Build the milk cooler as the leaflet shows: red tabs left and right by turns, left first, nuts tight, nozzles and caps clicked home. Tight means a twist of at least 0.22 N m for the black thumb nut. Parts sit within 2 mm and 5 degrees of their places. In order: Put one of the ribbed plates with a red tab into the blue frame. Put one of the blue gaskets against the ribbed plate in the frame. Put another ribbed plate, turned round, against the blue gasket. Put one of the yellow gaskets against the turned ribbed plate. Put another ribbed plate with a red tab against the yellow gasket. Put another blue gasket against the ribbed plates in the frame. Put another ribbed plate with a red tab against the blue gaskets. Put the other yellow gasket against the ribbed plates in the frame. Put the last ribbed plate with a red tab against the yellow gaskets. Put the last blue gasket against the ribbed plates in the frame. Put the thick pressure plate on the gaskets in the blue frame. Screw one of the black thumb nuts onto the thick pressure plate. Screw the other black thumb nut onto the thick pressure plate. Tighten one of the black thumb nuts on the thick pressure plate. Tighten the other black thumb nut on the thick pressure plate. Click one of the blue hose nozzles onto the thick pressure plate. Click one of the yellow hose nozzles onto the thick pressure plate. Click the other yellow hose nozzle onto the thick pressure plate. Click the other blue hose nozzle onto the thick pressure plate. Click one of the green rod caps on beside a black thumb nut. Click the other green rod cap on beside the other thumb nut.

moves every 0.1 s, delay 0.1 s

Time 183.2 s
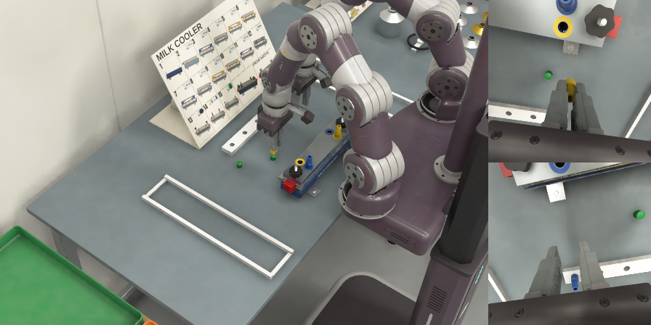C546 R534838622500600499439499421027e574727606 L520836577499600500440500420012e541718549

R464510531 L533498490
R470510527 L522503495
R479510519 L511503498
R488510510 L504501499
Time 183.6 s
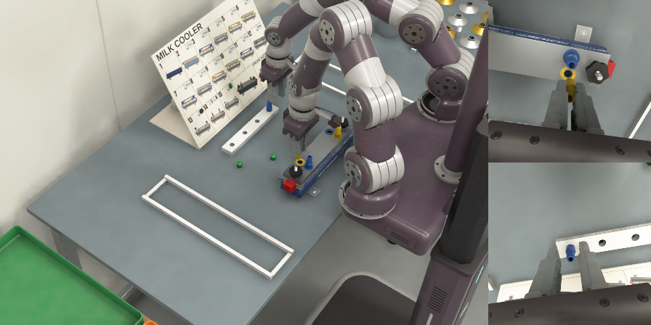C546 R519842636500600499439499420027e565739614 L534835572500600499440499420012e549715546

R495506504
hold
hold
R501499499
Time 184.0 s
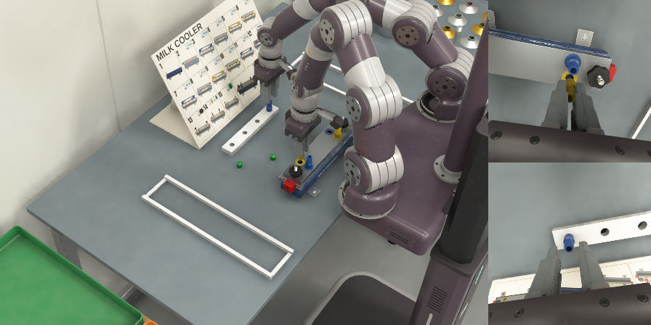C546 R515845639499600500440500420027e563743616 L535836572500600499440500420012e549715546

L500500500
L500505500
L501510499
Re500502500 L501510499e494506511
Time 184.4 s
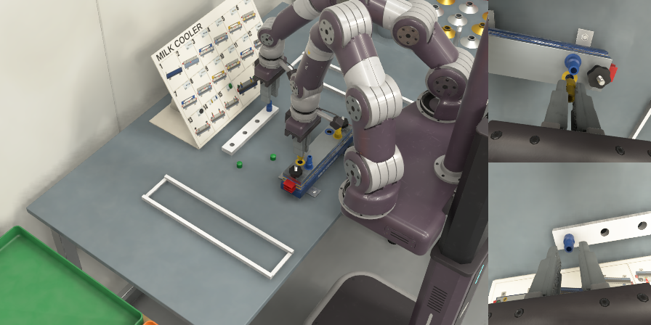C546 R515845638499600500440500420027e563743616 L535837572501600499440500420012e549716547

L501509500
L501509499
L500510499
L500509499
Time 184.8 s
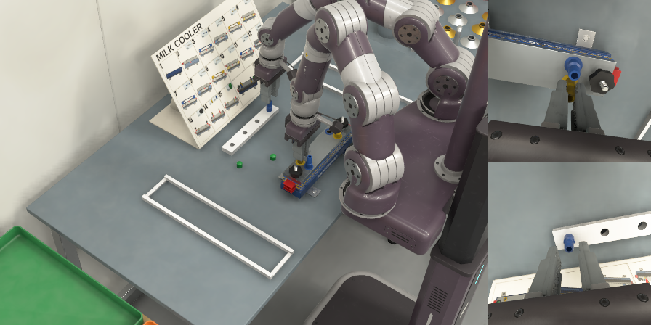C546 R516845638499600500440500420027e563743616 L535840572500600499440499420012e547718550

hold
hold
hold
R500504499 L501502499
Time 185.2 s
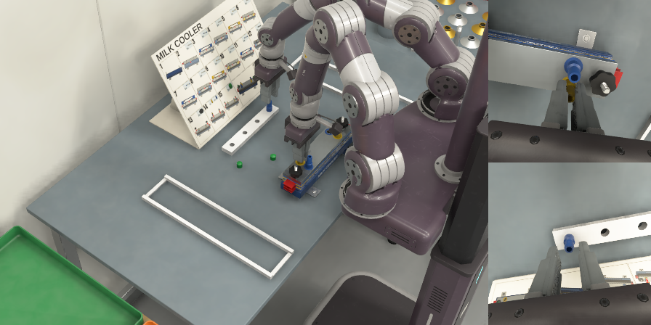C546 R516846638499600500439499420027e563743616 L535841572501600499440500420012e546718551

R500509500 L501501499500500501510
R501511500
R501511499 L501499499
R501510499 L501489499
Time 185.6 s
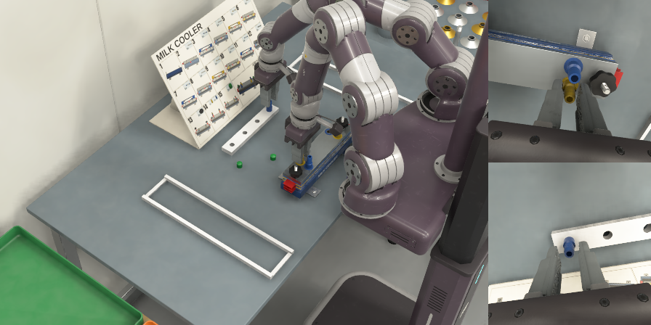C546 R515850639499600500439500420027e562745616 L535842572500600499440499420022e547719551

R501508499 L500479499
L495470500
R501501499500500500479 L488468503500500499508
L473485508
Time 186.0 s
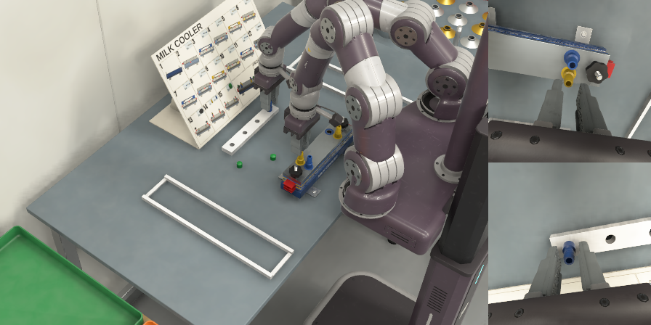C546 R515853639499600500439499420027e561748617 L533832573500600500440500420030e549714545

R501498500 L458508512
R500489499 L454524513
R500480495 L456530512
R500475480 L458532510
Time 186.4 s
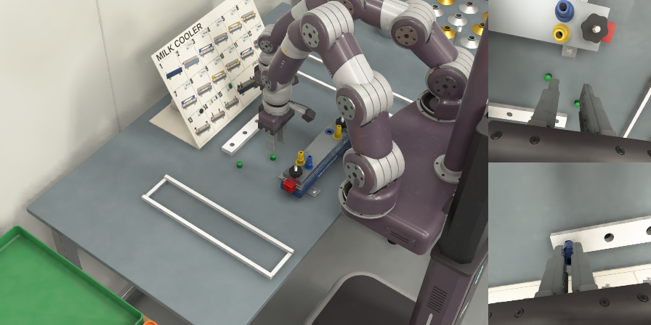C546 R515850638499600500439499420012e562747616 L516836578502600499440500420030e540718548

R503476463 L459532510
R513478454 L463530509
R525482453 L468527508
R537485459 L479521506
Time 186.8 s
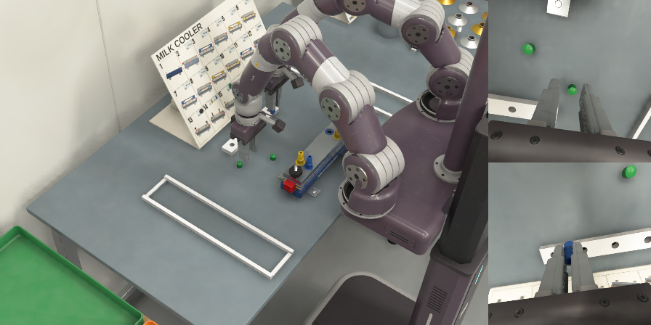C546 R519840623498600501439500420012e565736608 L499850582502600499440500420030e526732555

R545486465 L489516503
R550487471 L496508501
R552489476
R551491480
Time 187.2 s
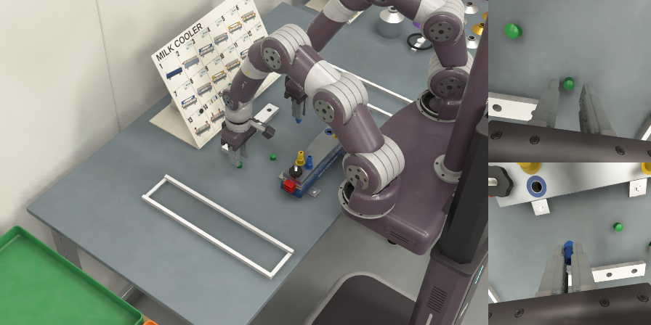C546 R538835608498600501439499420012e577723599 L494856583501600499440500420030e521739558

R545494484 L500500500500500501500
R533499490
R521504494
R511504497
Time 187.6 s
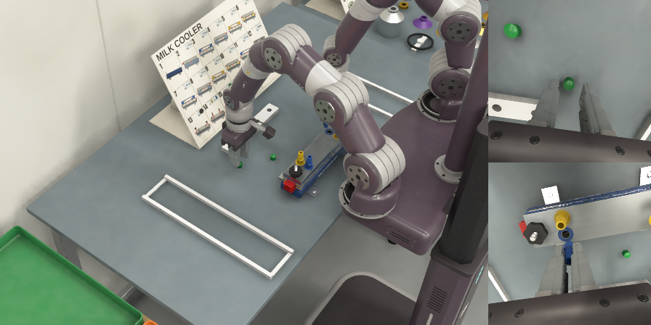C546 R555834603499600500440499420012e589716595 L494856583501600499440500420030e521739558

hold
hold
hold
R501505499
R501510500
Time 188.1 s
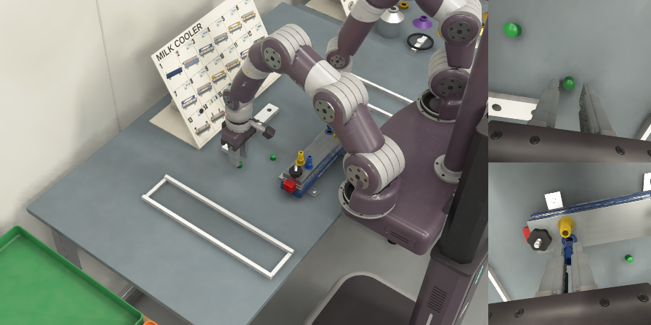C546 R556835602499600500439499420012e589716595 L494856583500600499440500420030e521739558

R501511500
R500509500
R501509499
R501510499
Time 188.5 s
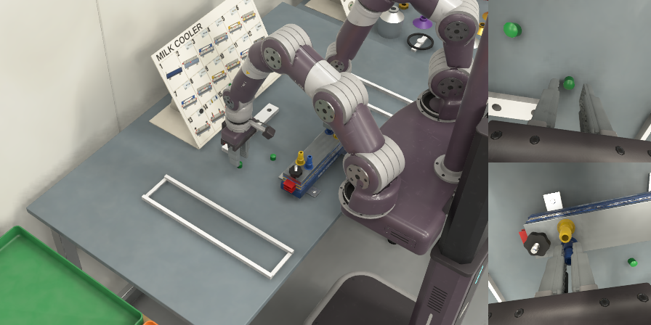C546 R556839602499600500439500420012e586719596 L494856583500600499440500420030e521739558

R501509500
hold
hold
hold
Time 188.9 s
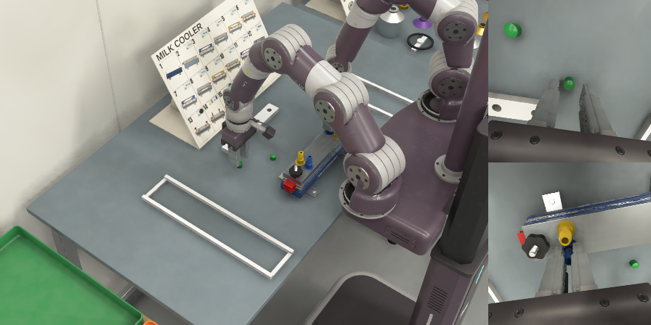C546 R556840602499600500439499420012e585720596 L494856583500600499440500420030e521739558

R501503499 L501505500
R501501499500500500510 L501510500
L501511500
R501499499 L502510500
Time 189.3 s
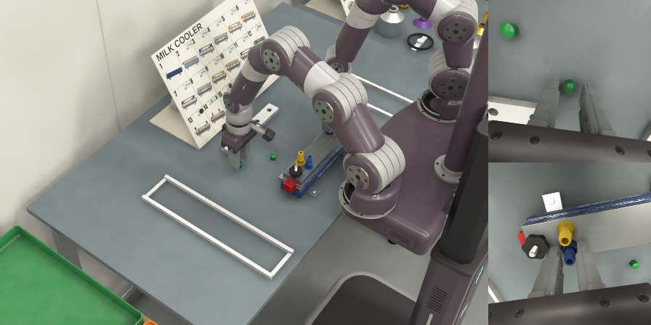C546 R556841602499600500439500420022e585720596 L494859584500600499440500420030e520741559

R502489499 L502505499
R502480499 L502501499500501500477
R501479500
R500482500 L501497500
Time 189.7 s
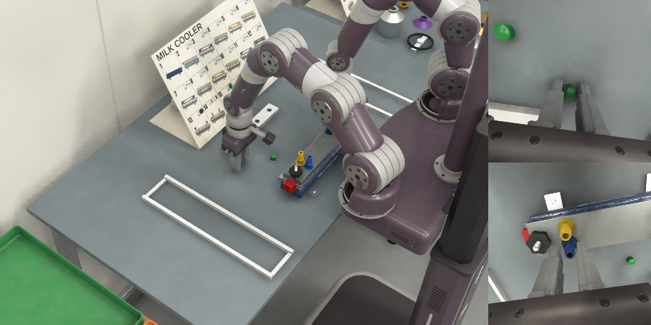C546 R556835602499600500439499420022e588717595 L495861583501600499439500420015e520743560

R500490500 L501489500
L503480498
R501499499 L514473491
L527470484
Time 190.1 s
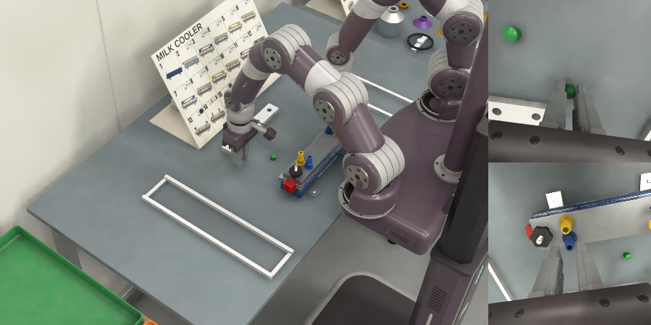C546 R556832602499600500439499420022e591715594 L496855583500600499439500421015e521740558

L537471478
L542472474
L544473473
L543475474
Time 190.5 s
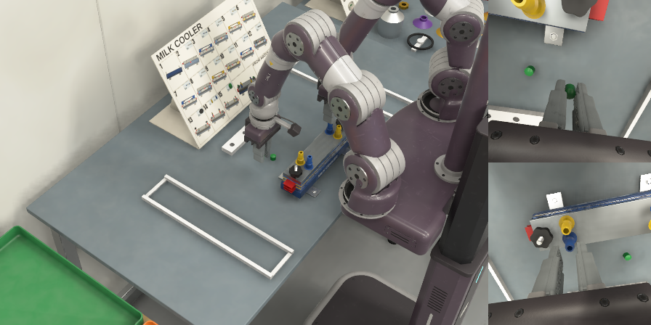C546 R556832602499600500439499420022e591715594 L512843573500600500439500421015e532725551

L541479476
L536485478
L528492483
L519498488
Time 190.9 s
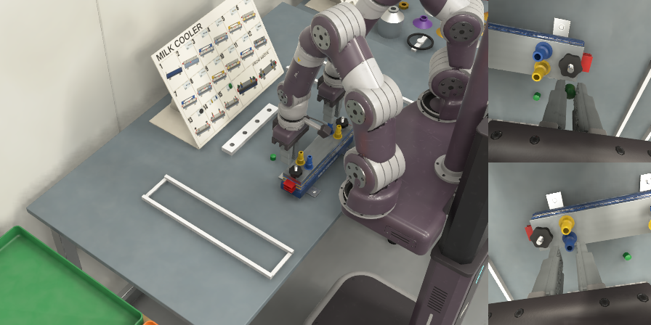C546 R556832602499600500439499420022e591715594 L528835564500600499439499421015e545714542

L510500494
hold
hold
hold
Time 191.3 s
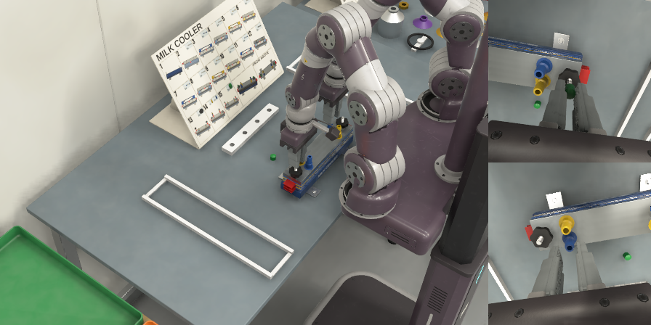C546 R556832602499600500439499420022e591715594 L531835562501600499439499421015e547713540

L501504499
L501508499
R501500500500501500500 L501509500501499501500
L500508500
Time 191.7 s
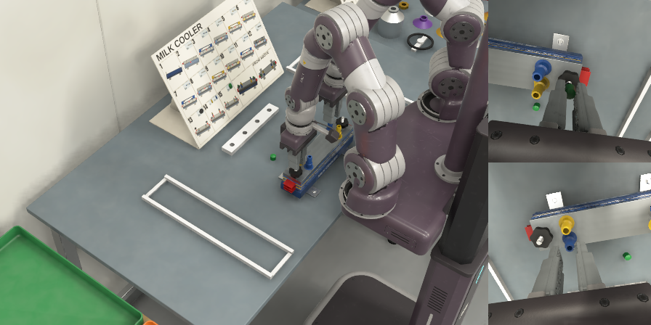C546 R556832602499600500439499421022e591715594 L532837562501600499439500420015e546714542

L501508500500500500500
L501507500
hold
hold
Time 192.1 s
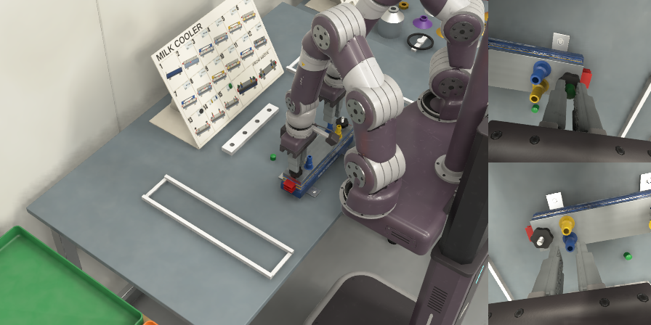C546 R557832602499600500439499421022e591715594 L532839562500600499440499420015e545716544

hold
L500503499
L500502499500500500510
L500501499
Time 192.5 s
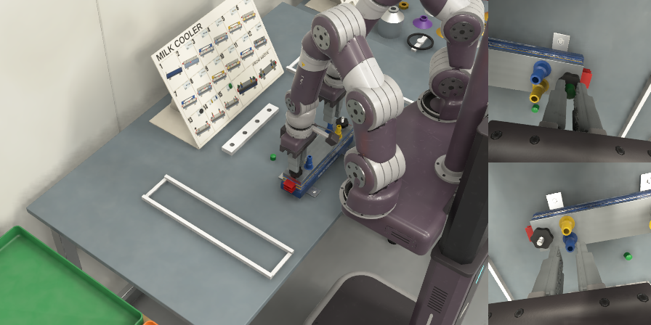C546 R557832602499600500439499421022e591715594 L532839562500600499440500420015e545716544

hold
hold
L501498500
L502489500
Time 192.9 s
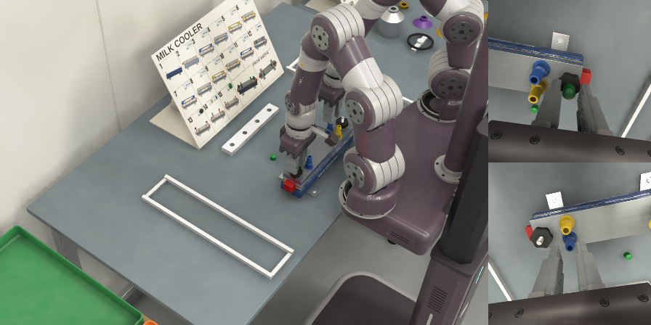C546 R556832602499600500439499421022e591715594 L531839562500600499440499420025e545716544

L500480498500500500540
L494473490500500500540
R499499499 L486471479500500500540
R492499497 L477479468500500500529
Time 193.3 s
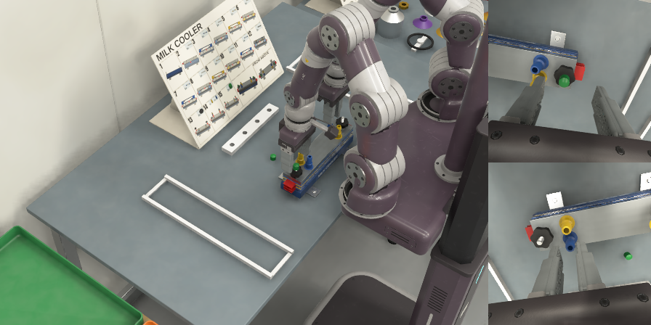C546 R556832602499600500439499421022e591715594 L529830559500600500440500420078e548711537

R483501494 L471488460
R472504492 L470492460
R463508490500500500508 L473493464
R459516489 L481495473
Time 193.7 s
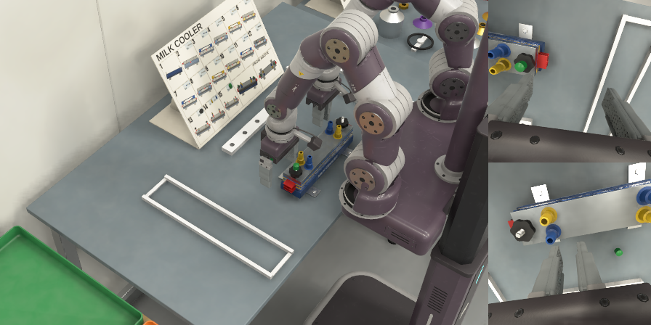C546 R547833600500600500439500421022e586717594 L518825543501600501440501420094e548707525

R459524489500499501500 L488496482
R460528490 L495498491
R462528490 L499499497
R466526491
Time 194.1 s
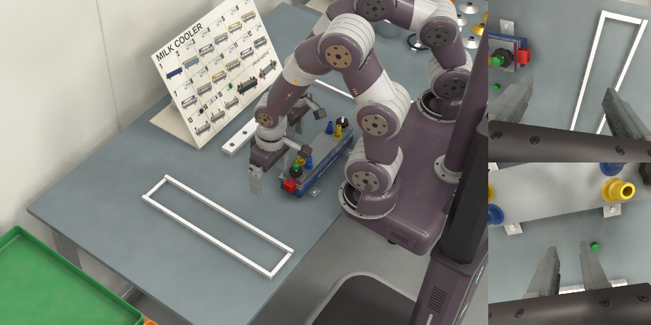C546 R529844595500600500439500421030e571728592 L513824537501600500440501420094e546707521

R472524492
R481519495
R491513497
R497507499
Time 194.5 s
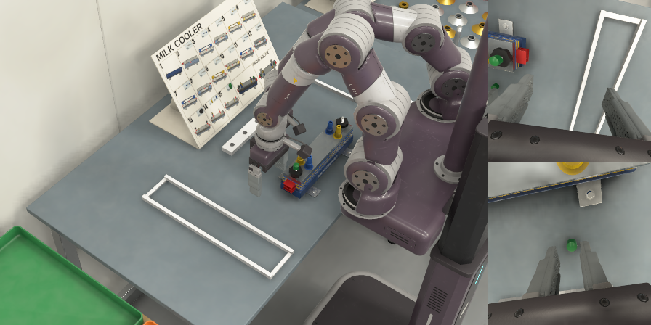C546 R518853592500600500439500421030e561740590 L513824537500600500440500420094e546707522

hold
hold
L501500500500501500500
hold
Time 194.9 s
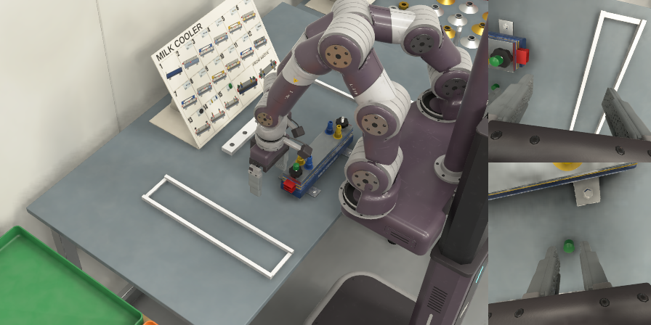C546 R517854592499600500439500420030e560742590 L513824537500600500440500420094e546707522

hold
R501505500
R501510500
R501512501
